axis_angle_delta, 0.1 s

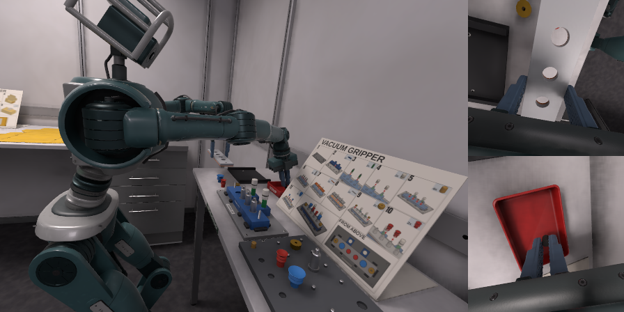R 646 36 37, 31 1 -95, 95 3 31, 11. L 396 215 104, -1 0 -100, -100 -1 1, 56. Base. Camera 149 -727 345, 31 92 -24, 95 -29 10

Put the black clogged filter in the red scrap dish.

right position: -0.1 0.1 -1.9; rotation: 0.94 -0.11 -0.33 0.1; gripper: 0.7
left position: 0.0 0.0 0.1; gripper: 5.0
base: 0.0 0.0 0.0
